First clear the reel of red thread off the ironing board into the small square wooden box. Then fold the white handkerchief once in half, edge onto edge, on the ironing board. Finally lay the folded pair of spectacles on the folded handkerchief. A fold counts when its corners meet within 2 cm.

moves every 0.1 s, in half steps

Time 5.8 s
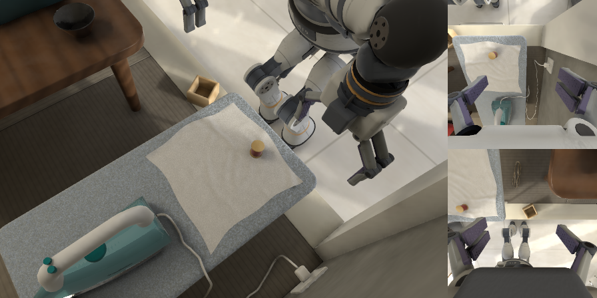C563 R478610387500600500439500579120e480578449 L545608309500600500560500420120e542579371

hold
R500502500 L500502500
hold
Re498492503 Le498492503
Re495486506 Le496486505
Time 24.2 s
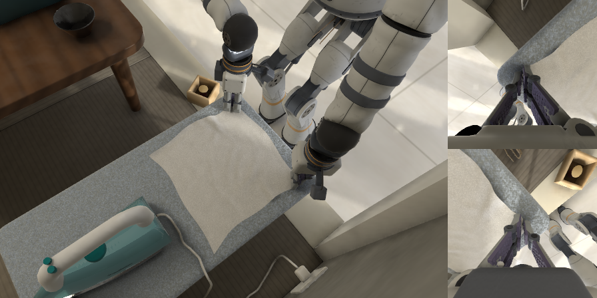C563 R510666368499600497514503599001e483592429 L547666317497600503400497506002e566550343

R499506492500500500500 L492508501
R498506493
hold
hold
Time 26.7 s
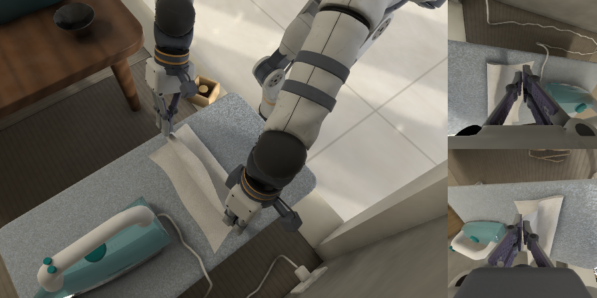C563 R472647339484590459583535544001e482588430 L509647286482597484437476426001e550562349

R466540473484528500500 L466542468495472509500
R473542479484528500500e510536490 L475542477495472509500
R480540484486524502500e508536493 L480540484494474508500
R487536487490516500500 L486538486496482505500
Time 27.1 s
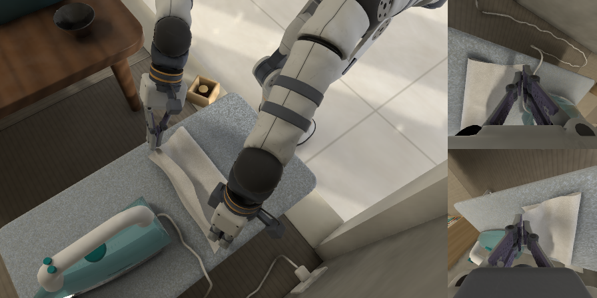C563 R466654334476585454590538524001e484594427 L503656282480595478453471416001e547573347

R492532491 L492532488
R495520496 L496518492
hold
hold
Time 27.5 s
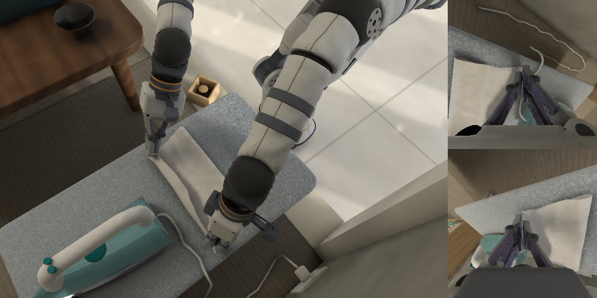C563 R464659333475584453590538520001e486597426 L502660280480595477456470415001e547578346

L500500500
hold
hold
hold
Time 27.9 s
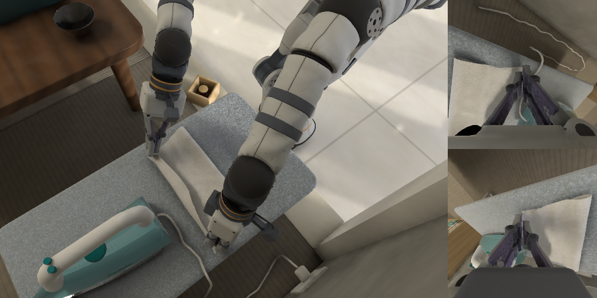C563 R464659333475584453590538521001e486597426 L502660280480595476456470415001e547578346

R500502500 L500502500
R497510495499500502500 L501510498
R493520492496500502500 L500520497
R493524489496500502500 L498524496
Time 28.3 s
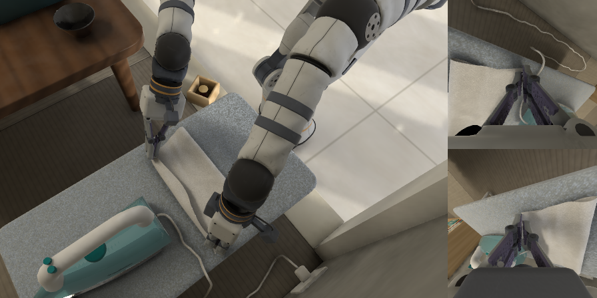C563 R464662332475584452590539520001e487599425 L502662280480595477456470415001e547580345

R492520491496500502518 L498522496500500500519
R492510494 L498508496
R494502498 L497498495
R490496497499500502500 L495494491
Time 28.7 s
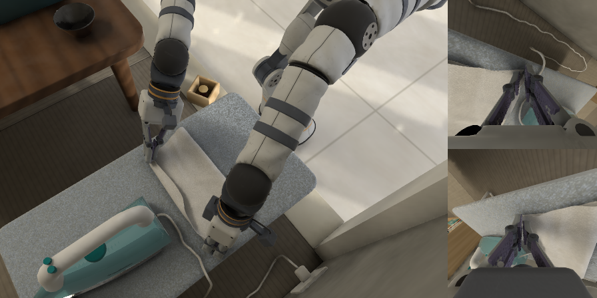C563 R462663331474583450590540520001e489601424 L501664279480595477456470415009e547583344

R484494498 L494496488
R488482498 L495482491
R496466499 L498466496
R500458500 L498456499
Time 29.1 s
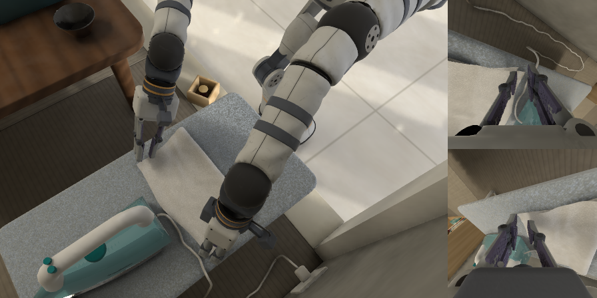C563 R460658330474583450589540519019e488599424 L500659277480595477456470415020e548583343

R500462500 L500462500
R500478500 L501478498
hold
hold
hold
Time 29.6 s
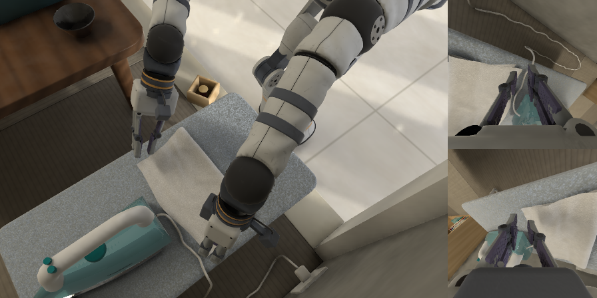C563 R460654330474583450589540520020e487596425 L500655277480595476456470415020e548580344

R501498506502494504500 L498502509502494501504
R502496514505488509505 L496502515503486500512
R500492526507482513500 L493504525506478499500
R502492532510476516508e467486532 L491506531508472499519
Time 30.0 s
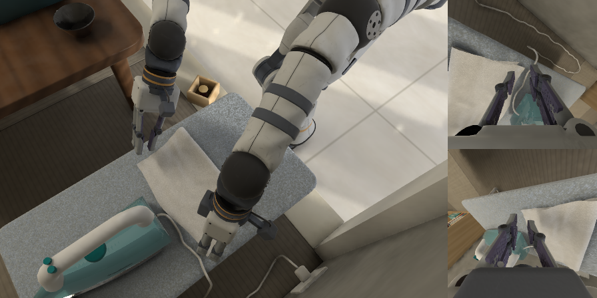C563 R461654333473582450585545527019e484594428 L500656280482596477464472411033e546579346

R503490538514472518500 L491506537510466497500
R505490539514472521511 L490506538510466497509
R503490538514470521500 L490508538511464499500
R503492538514470521503 L491508537511464499509
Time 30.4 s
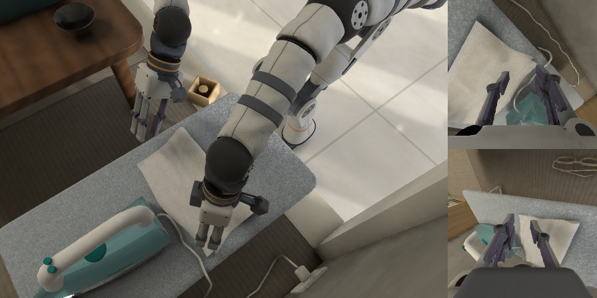C563 R461652341470582452570553547030e478590435 L498657287489597480487479403050e543580350

R503490538514470521500 L490506538511466499500
R503490538514472521503 L490506538511466499510
R503490538515472520500 L490506538511466499500
R503488538515470520503e485480526 L492508539510464497509
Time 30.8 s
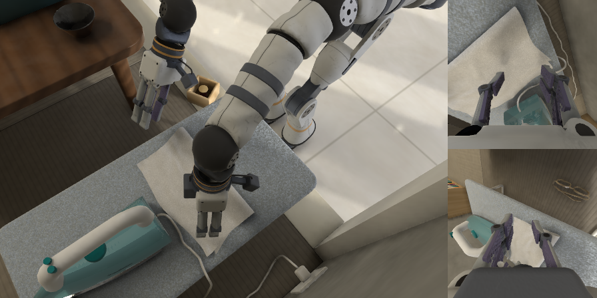C563 R462649349467582453550558564037e474584441 L496658295494599485511486402069e541581353

R503488538514470521500e485482529 L491508541510464497500e486512517
R503490538514470521503 L489506540511466499509e489514517
R503492538514470521500 L491506537511466499500
R504490537514470521503 L491506537511466499510
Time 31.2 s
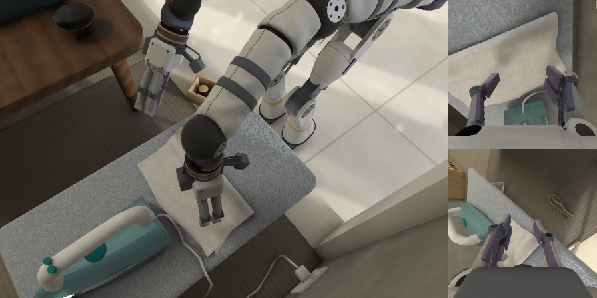C563 R463647356465581453526557578043e470580447 L494660303498600492536493407086e538584356

R504488537514472521500 L490506538510466500500
R503490538515472522503 L489510540510466500505
R501490537514472521500 L486516537508472499500
R502490532514474518500 L483524535507480498500
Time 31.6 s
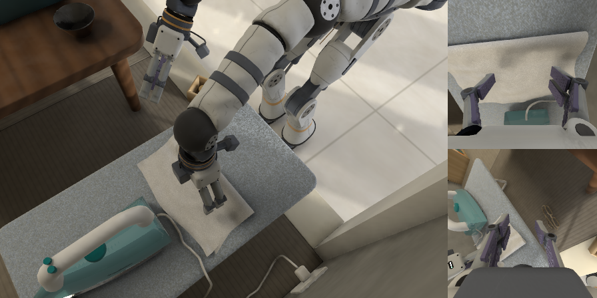C563 R464645364462579452500552586049e469575452 L491662311500600498557498418100e537585359

R501492524510480513500 L483528525506490499500
R502496517508486509500 L488528516502496501500
R501498508 L495526506
L498522503
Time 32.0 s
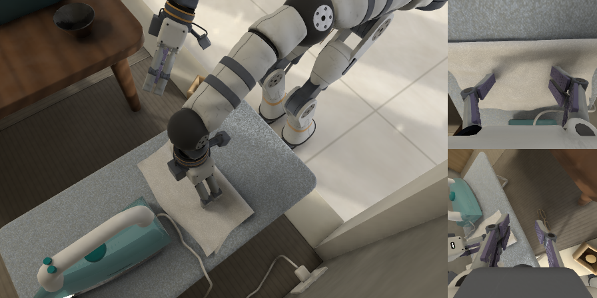C563 R464644368461579452488547588049e469572455 L489667315500600500561500421100e536590359

hold
hold
L500504500
hold
hold
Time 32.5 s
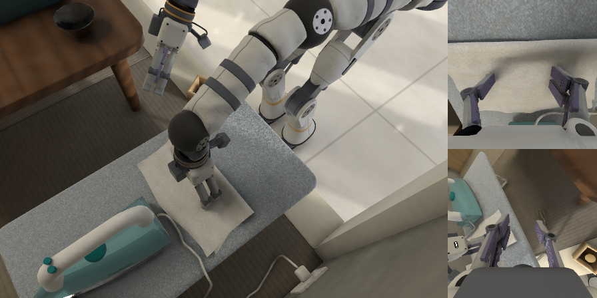C563 R464644368461579453488547588049e469572455 L489668315500600500561500421101e537591358

L505504504
L511504509
L516504512
L518504512
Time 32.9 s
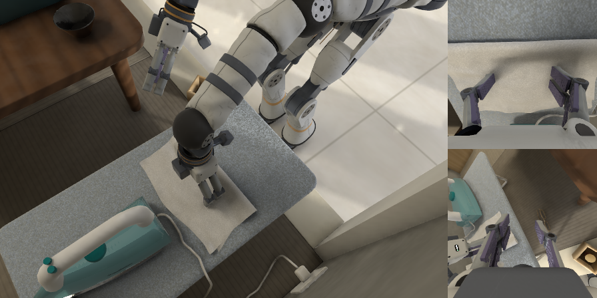C563 R464644368461579453488546588049e469572455 L491668317499600499561500421101e535587361

L517504511
L515504510501500498500
L509504507
hold
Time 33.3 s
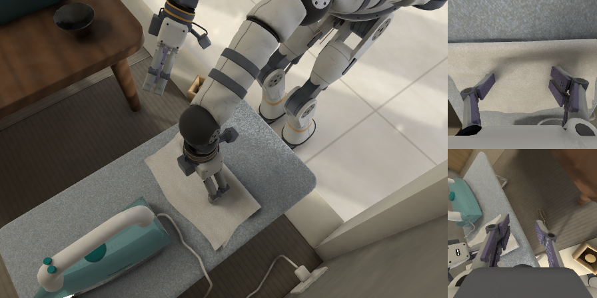C563 R464644368461579453488546588049e469572455 L493668318500600500561500421101e535583364

hold
L515504510e502476507
Re500498500 L528504520e502458514
L539504528e502450517
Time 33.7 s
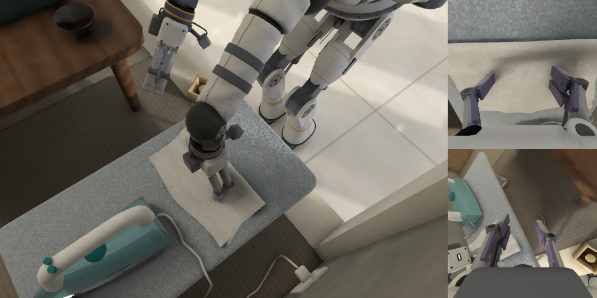C563 R464644368461579453488547588049e469572455 L496668321500600499561500421101e535579365

L542504531e505450517
L542504534e510450510
L542504534e512454504
L544504532e514458501
